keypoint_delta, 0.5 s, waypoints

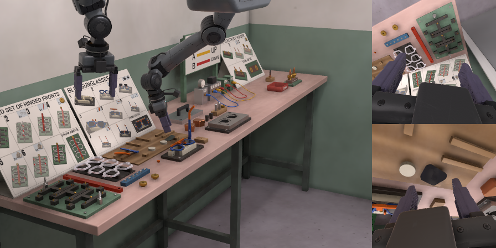R -84 714 2246, 30 95 5, -1 -5 100, 62. L -274 409 1623, -10 99 10, -90 -5 -44, 94. Base. Camera 776, 0 30 95, 100 1 0

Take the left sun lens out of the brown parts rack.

R515540502498501500504500500 L500500500 B500500500
